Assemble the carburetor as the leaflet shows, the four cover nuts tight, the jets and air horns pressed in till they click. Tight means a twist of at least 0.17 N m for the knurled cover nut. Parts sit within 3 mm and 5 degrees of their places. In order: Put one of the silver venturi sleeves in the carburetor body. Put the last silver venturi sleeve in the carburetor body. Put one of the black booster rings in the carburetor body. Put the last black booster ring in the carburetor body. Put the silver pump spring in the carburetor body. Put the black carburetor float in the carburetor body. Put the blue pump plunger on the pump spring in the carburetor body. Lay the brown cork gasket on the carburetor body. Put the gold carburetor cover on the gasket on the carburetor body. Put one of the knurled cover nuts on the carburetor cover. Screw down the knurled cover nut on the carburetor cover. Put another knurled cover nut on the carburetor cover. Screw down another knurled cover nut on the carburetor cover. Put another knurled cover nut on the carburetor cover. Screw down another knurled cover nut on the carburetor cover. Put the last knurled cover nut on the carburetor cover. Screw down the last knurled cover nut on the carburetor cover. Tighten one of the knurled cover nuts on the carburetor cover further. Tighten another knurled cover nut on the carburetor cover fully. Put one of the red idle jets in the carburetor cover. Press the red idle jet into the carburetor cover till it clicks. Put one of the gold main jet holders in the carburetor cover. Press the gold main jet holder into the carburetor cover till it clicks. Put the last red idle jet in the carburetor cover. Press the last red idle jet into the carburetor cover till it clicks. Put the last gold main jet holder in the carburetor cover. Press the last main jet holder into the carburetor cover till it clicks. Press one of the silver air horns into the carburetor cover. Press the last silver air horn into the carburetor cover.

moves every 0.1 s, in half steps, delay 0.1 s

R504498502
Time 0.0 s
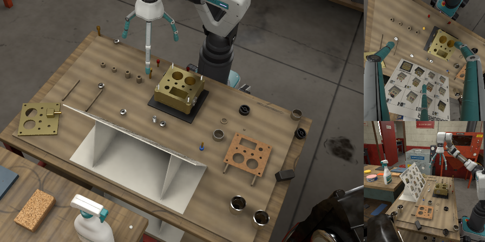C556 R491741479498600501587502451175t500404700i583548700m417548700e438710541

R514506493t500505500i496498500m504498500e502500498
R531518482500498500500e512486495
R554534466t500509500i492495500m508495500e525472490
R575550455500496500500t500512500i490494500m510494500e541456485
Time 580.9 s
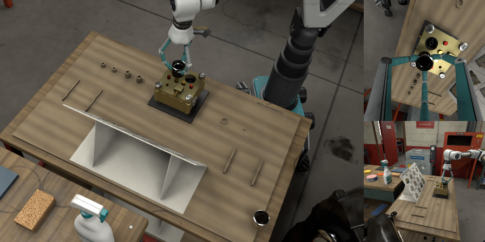C556 R516776490501600502450502413037t500475699i522512699m479513698e513708583

R502496502
hold
Rm519486493
hold
R502498502t500513497i482490495m516488495
R502502502t500505499i492496498m507495498
R504506502500498500500t500499500i501500500m500501500
Rt500499500i501501500m499501500
R504504502500500500500t500499500i501501500m499501500
R504484502t500498500i501501500m499501500
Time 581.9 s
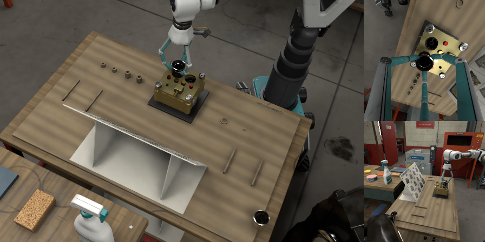C556 R516776490501600502451502413041t500473699i524513699m477515698e513708583

R506458500t500495500i503502500m497502500
R517440479t500492500i507504500m491504500
R531434452t500493500m492503501
R549448419500498500500
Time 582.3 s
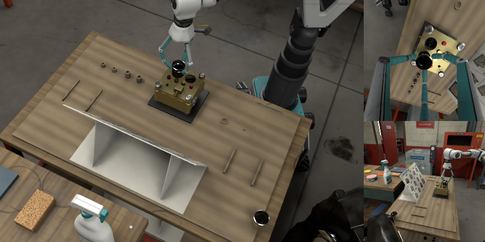C556 R517771488501600502450502413055t500466699i529516699m471518699e512708579

R561466394i501501500m500500501e469532372
R568484381500496500500
R572494375
R574502375500498500500
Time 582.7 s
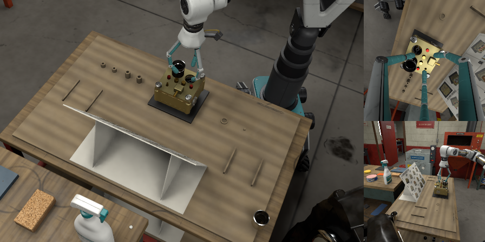C556 R526766472501600502452502413059t500464699i531518699m469518700e507713558

R576510373500498500500
R576514373
R576516373
R576514375498498500500
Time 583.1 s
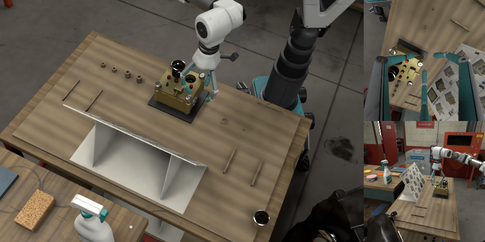C556 R537768451501600503452503412059t500464699i531518699m469518700e509721533

R576516375498496500500e545542359
R574518375e553538364
R574522373e561532368
R572526373498498502500e566524377
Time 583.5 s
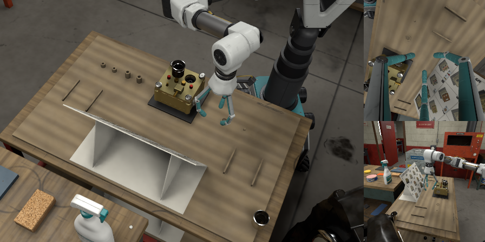C556 R549771431501600503454503411059t500464699i531518699m469518700e517728510

R570528373498498502500e571510385
R572528375e577506389
R574528377498496502500e587506390
R574528375
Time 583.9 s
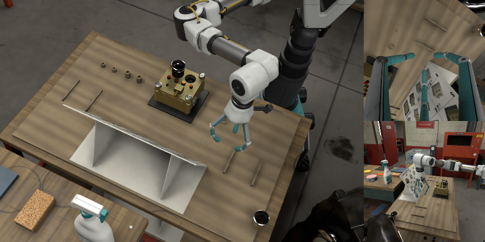C556 R560775411501600504455504411059t500464699i531518699m469518700e529729491

R572530373
R568532377
R566534381498498500500
R561534392496496500500
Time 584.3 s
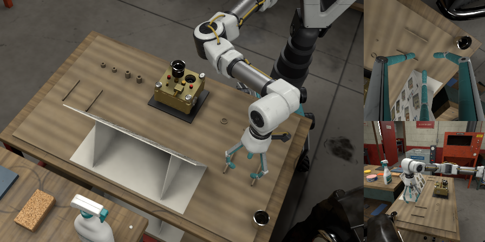C556 R571781390501600504456504410059t500464699i531518699m469518700e547730474

R554532404t500498500i502501500m498501500
R545532423496496502500t500494500i506503500m494503500
R534530442
R524524464
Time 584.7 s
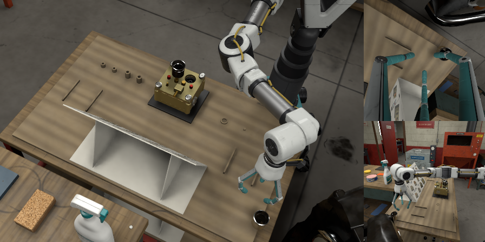C556 R579786375501600503458503409067t500459699i535520699m465520700e564729465

R513514483
hold
hold
hold
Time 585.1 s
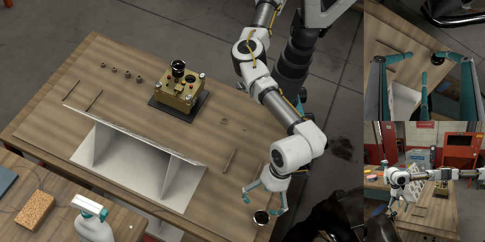C556 R581789371500600503458502409071t500458699i537521699m463521700e568730463

hold
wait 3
R502496506
hold
hold
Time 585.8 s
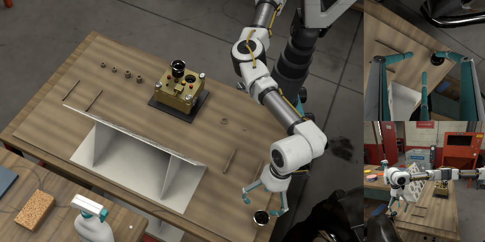C556 R581789371500600502458502409071t500458699i537521699m463521700e567730463

hold
hold
B507499500
B519498500
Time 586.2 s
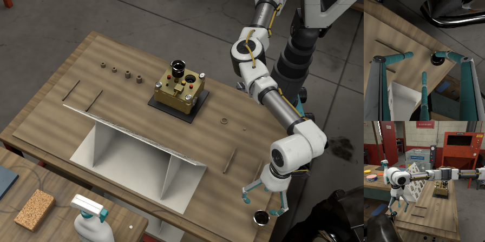C556 R581789371500600502458502409071t500458699i537521699m463521700e567730462

B528498500
B526498500
B514498500
R501490510
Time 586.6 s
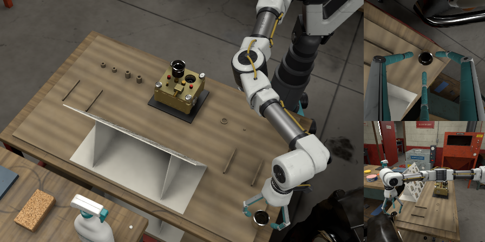C556 R581790360500600503458503409071t500458699i537521699m463521700e567730453

hold
hold
hold
R500506502
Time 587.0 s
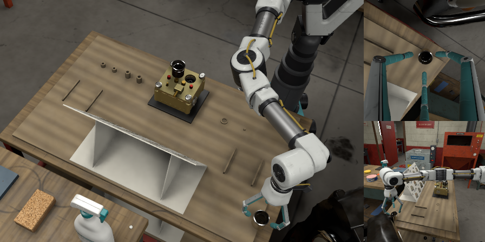C556 R581789361500600503458502409071t500458699i537521699m463521700e567730453

R498514504
R498524502
R500530504
R502528504
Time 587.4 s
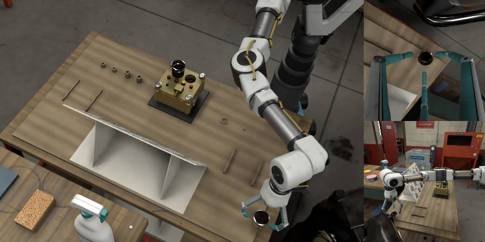C556 R580793361500600503458502409071t500458699i537521699m463521700e567731453

R502528504t500503500i498499500m503499500
R502528504t500505500i496498500m505497500
R502528504t500505500
R502518502t500505500i496498500m505497500
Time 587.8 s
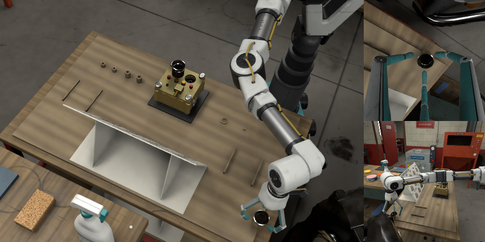C556 R580798361500600503458502409063t500463699i534519699m467519700e567734453

Rt500505500i496498500m504497500
R502502504i496498500
Rm503498499
Rt500507498i491495498m510494497
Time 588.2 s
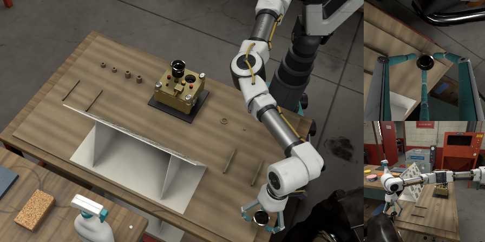C556 R581799361500600502458502409053t500467699i529517699m472516700e567735454

Rt500505500i497498500m504498500
Rt500508501i501501501m506497501
Rt500499501i499499501m501500501
Rt500507498i487493497m511494497
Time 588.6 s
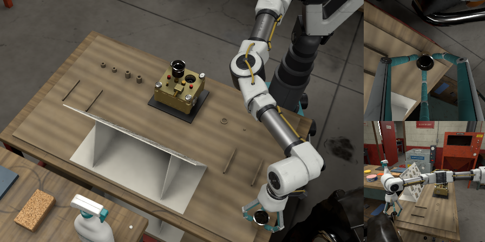C556 R581799361500600502458502409042t500474700i527516700m478513700e567735454

Rt500513496i479488494m517490494
Rt500515495i478488493m520489493
hold
Ri479487493
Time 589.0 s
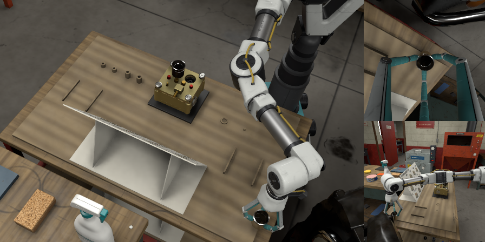C556 R581799361500600502458502409038t500476698i524515699m479511699e567735454

Rt500513497
Rm520491493
hold
hold
R500494506
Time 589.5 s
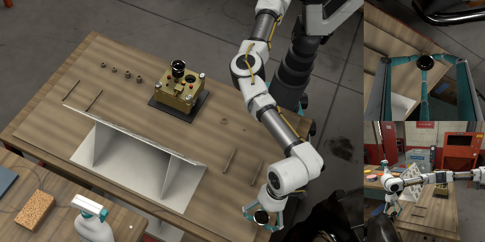C556 R581799361500600502458502409038t500475698i525514699m480511698e567735454

R497480516500496500500
R490464533500492500500
R478452560500490500500
R466448586500488498500e397500555
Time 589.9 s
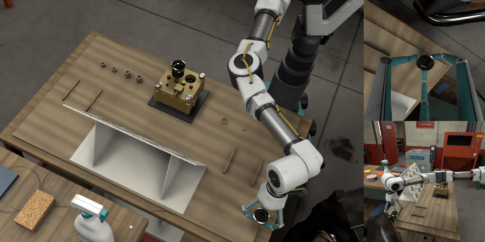C556 R580796363500600502460502408038t500475698i525514699m480511698e561735456

R453448609500486498500e379500574
R444448624500486498500e375496586
R443450632502486500500e382494594
R443452636502486500500e390490599
